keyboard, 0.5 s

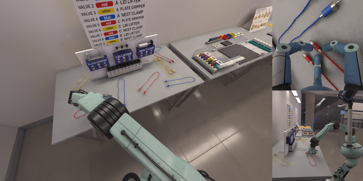R -216 660 340, 52 79 34, -66 62 -43, 24, tips 0 -20 132, 17 10 133, -17 10 133. Base. Head 19 57. Camera 673, 0 84 55, 100 0 0

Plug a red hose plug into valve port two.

> d1 f7
